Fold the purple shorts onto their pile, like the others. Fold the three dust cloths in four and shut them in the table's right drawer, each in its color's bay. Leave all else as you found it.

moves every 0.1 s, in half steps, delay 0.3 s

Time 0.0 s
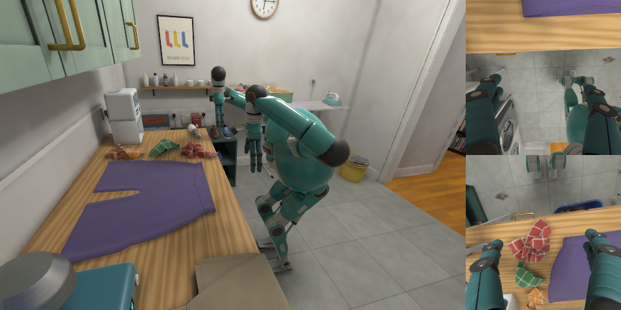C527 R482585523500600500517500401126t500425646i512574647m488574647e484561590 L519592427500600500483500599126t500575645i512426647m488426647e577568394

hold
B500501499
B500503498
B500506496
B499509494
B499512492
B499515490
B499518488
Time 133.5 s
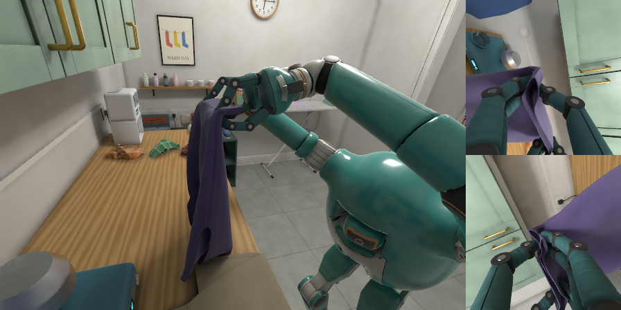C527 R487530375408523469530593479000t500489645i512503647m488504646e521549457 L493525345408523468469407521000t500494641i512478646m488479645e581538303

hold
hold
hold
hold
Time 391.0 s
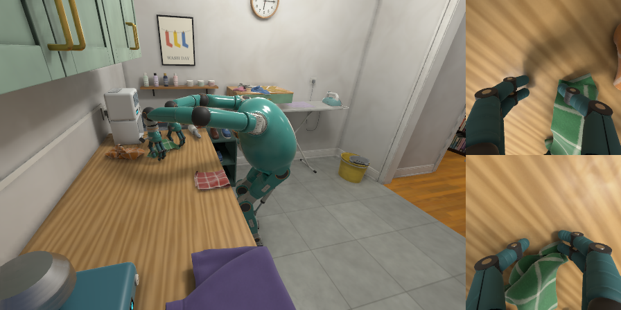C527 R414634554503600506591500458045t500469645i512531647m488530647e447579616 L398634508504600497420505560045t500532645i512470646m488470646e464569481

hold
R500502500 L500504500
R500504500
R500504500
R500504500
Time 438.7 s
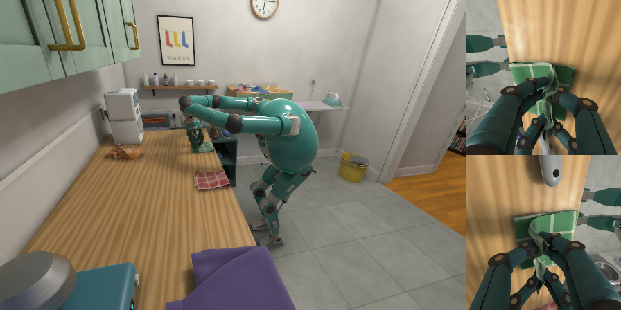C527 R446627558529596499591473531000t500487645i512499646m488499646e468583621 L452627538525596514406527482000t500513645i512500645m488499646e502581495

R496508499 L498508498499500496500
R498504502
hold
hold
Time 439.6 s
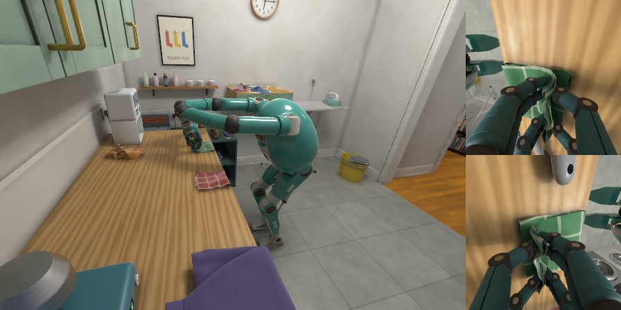C527 R444632557535594501590466529000t500487645i512499646m488499646e469585615 L450631538532594515408534481000t500512645i512500645m488499646e500584501

L504504501
hold
R500500500
hold
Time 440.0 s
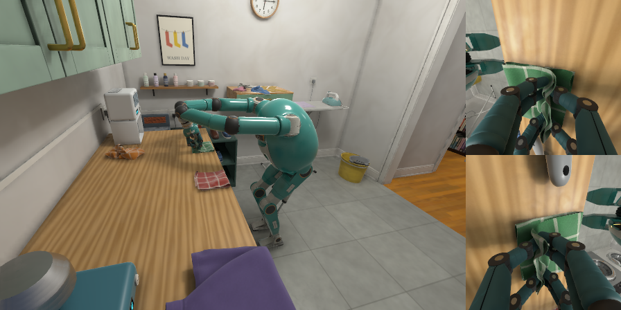C527 R446632558536593503589465529000t500487645i512499646m488499646e469586616 L451632539533593516408536481000t500512645i512500645m488499646e500585500

Rm500487493
R494500497500500498500t500511495i500495496m500495496 L496502499498500500500t500489495i500504497m500506496
R491500494t500500499i500510500m500510500 L490502498t500501499i500490500m500491499
R487500493500500502500t500492501i500520501m500520501 L484500497498500502500t500509500i500480501m500481500
R483498495499500506500t500489502i500521502m500521501 L481498494497500506500t500511502i500479502m500480501
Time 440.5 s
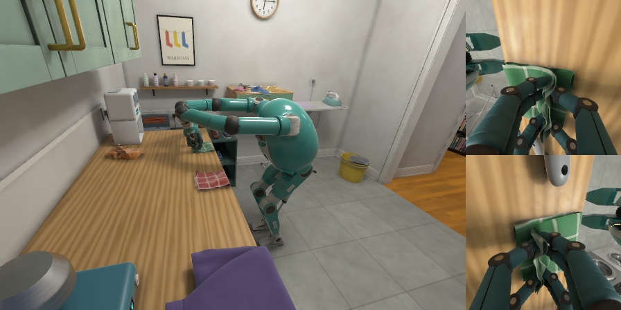C527 R446632558536593503589465528000t500487645i512499646m488499646e469586616 L451632539533593516409536481000t500512645i512500645m488499646e500585500

R479498494499498508500i500515501 L479498494497500507500i500486501
R475498493497498507500t500496500i500506500m500506500 L477498494499500508500m500494501
R475498493497500507500 L477498494499500508500t500501500i500499500m500499500
R474496495496500509500 L477498494498500510500
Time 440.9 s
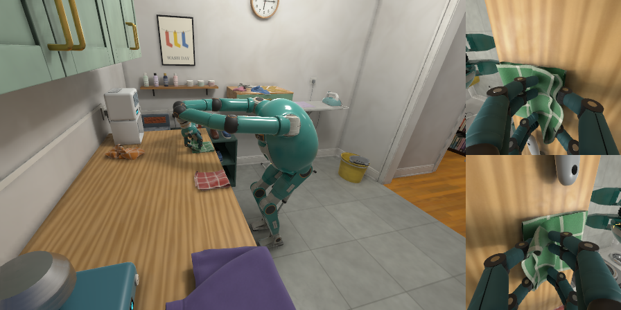C527 R442632557534594502590466529021t500480645i512518647m488518647e470585613 L447632538531594514408533480022t500520645i512482647m488482646e499584504

R478494496498500512500 L481494494498500512500
R480492496498500512500 L483490495498500512500
R482488497496500511500 L483486493498500512500
R484486501496500511500 L485486493498500512500
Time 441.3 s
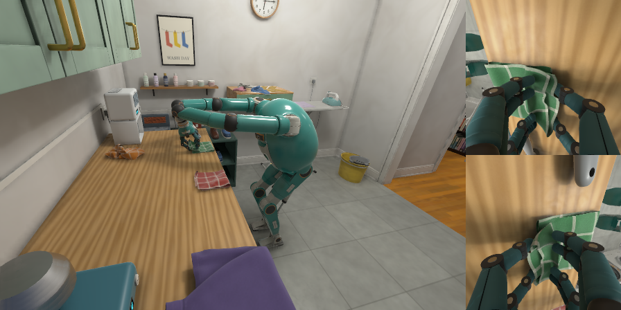C527 R436631556528596500591473530027t500477645i512521647m488521647e471584609 L442632536525596513406527480027t500522646i512479647m488479647e499583506

R487484502496500511500 L491484494498500512500
R491482502496500511500 L495482495498500512500
R495478505498502512500 L497478493496500511500
R495476505498502510500 L497476493496498509500
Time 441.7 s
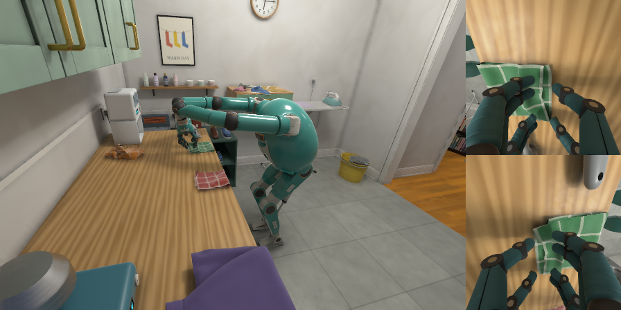C527 R432628556519598497594483530027t500477645i512521647m488521647e471582612 L438629535515598511404517480027t500522646i512479647m488479647e500580503

R495476505498500510500e497480518 L499476494496498509500
R497476506500500508500e501478516 L501474492497500507500
R497474507500502508500 L501474492497500507500
R497474507499502508500 L500474492497498507500
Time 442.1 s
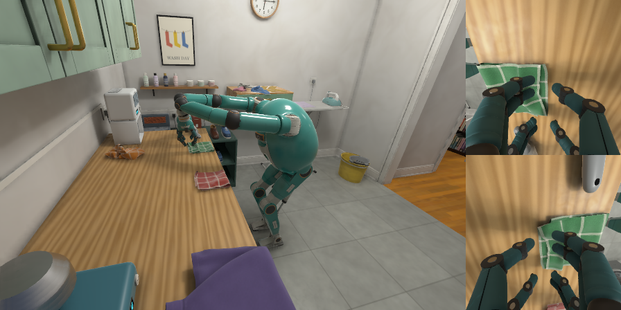C527 R431624556512599496595490530027t500477645i512521647m488521647e470580616 L437624533508599509403510478027t500522646i512479647m488479647e501578500

R497476507499500506500 L501478492497498506500
R499476506501500506500 L503476494497500504500
R499480504 L503480494497500504500
R499484504499500504500 L501484494497500504500
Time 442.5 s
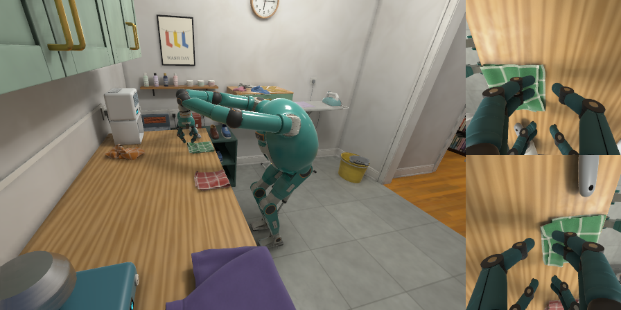C527 R430618558505600495596496529027t500477645i512521647m488521647e469575620 L437619531502600506403503478027t500522646i512479647m488479647e503574497

R500490502
hold
R500500500 L500500500
hold
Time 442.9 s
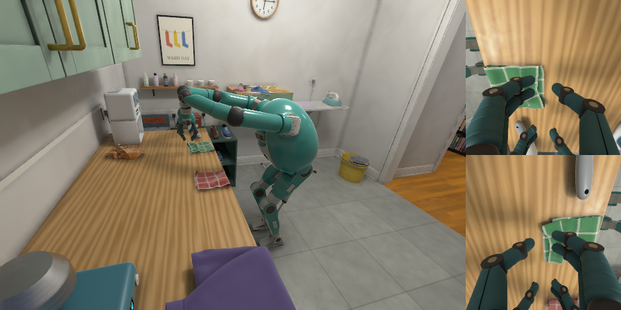C527 R430614559502600495596500529027t500477645i512521647m488521647e470573621 L438615530499600504403500478027t500522646i512479647m488479647e504572495

R502500502 L500498498t500504500i500496500m500496500
R511496508499500506500 L499496485501498504500t500507500i500493500m500494500
R525492517495502513500 L495494471500496510500t500506500i500494500m500494500
R538490526493502517500 L494492454499492514500
R545488533492502521500 L494490444499490516500
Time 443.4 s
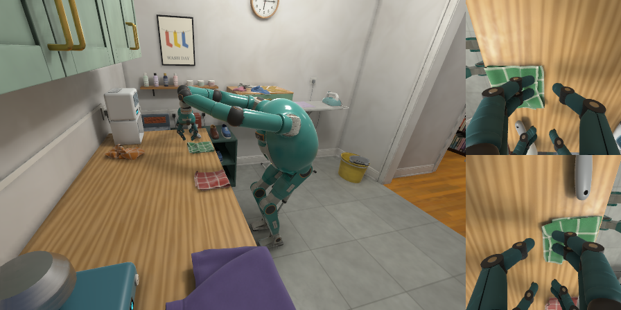C527 R430614559501600495596500529027t500477645i512521647m488521647e470573622 L438614530499600504403500478030t500524646i512477647m488477647e504571495

R552484536491502525500e508484589 L494490436499490518500
R558484539491500527500 L493488431498490520500
R561484542491500527500 L493486429498490520500
R559484542489502524500 L493486429498490520500
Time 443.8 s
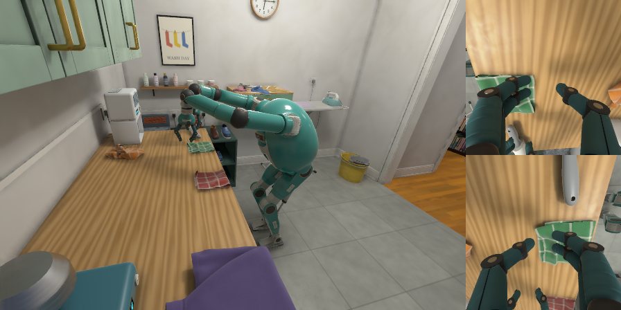C527 R438611565486598490595517527027t500477645i512521647m488521647e469572638 L436612519488599503405489472040t500529646i512472647m488472647e508571486

R556488539492502523500 L494490434499490518500
R549490534494500521500 L495492442499492516500
R539490528495500517500 L495494452499494514500
R530494522495500513500 L495494462500494510500
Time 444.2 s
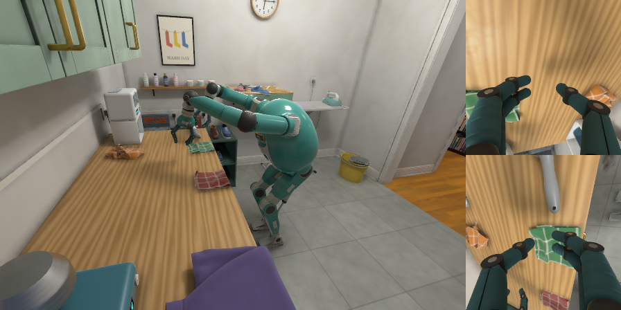C527 R451608574465592483589538524027t500477645i512521647m488521647e472569656 L434609503473596500410474465040t500529646i512472647m488472647e516571474

R516496511497500507500 L498496479499496506500
R506500503 L500500492
hold
hold
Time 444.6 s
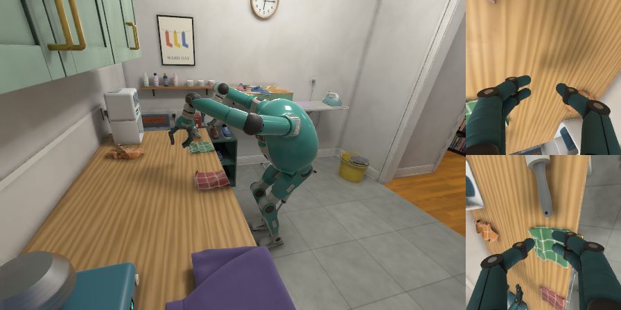C527 R459606580454586479583551522027t500477645i512521647m488521647e476567665 L433608494464593499415466460040t500529646i512472647m488472647e521572467

B501500499
B508502491
B521504477
L494504499 B535506461
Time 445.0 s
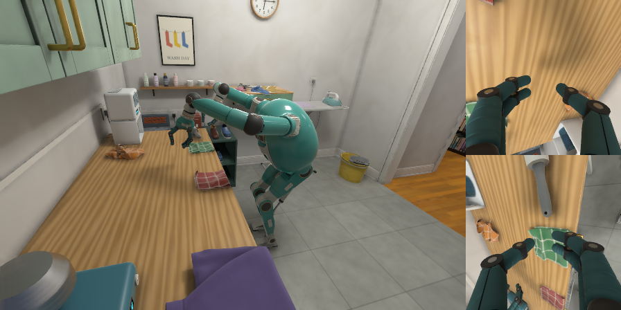C527 R459606580454586479584550522027t500477645i512521647m488521647e476567665 L433608493463593498415466461040t500529646i512472647m488472647e522572467

B547508448
B554509440
B557510437
B555509439
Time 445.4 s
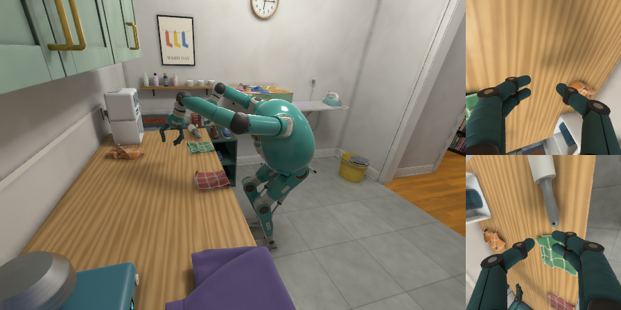C527 R449605586452586483585551514027t500477645i512521647m488521647e474567669 L416608502463593501412465468040t500529646i512472647m488472647e506572468

B549508445
B539507456
B526505470
B512502486
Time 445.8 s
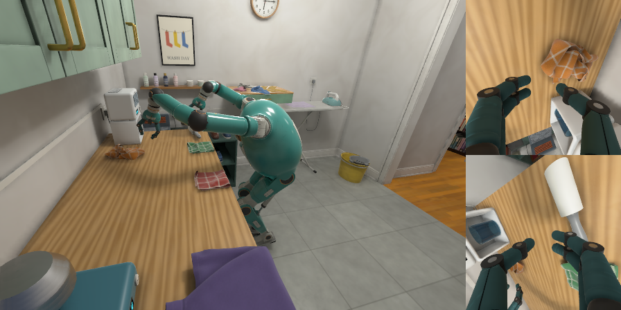C527 R428606602450586492586550498027t500477645i512521647m488521647e468567678 L379608526464593508407466485040t500529646i512472647m488472647e463572475

hold
hold
hold
hold
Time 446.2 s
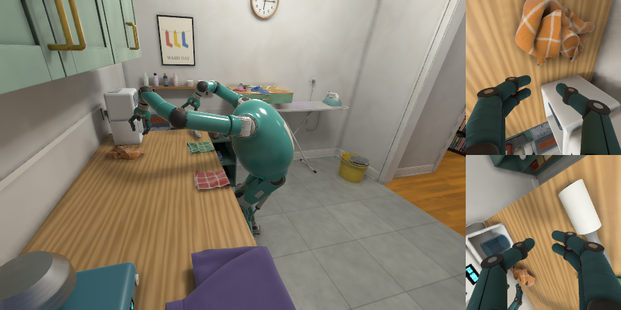C527 R420606610449586496586550491027t500477645i512521647m488521647e466567684 L366608538465593511406466493040t500529646i512472647m488472647e441572482

hold
hold
hold
L494508501498502498500
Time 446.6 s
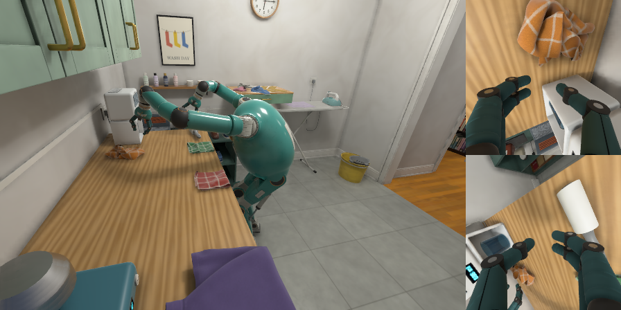C527 R421606610449586496586550492027t500477645i512521647m488521647e467567684 L367608537465593511406466492040t500529646i512472647m488472647e442572482

L487516502497504493500
L483524503496504491500
L479528502496506491500
L479534502496508489500
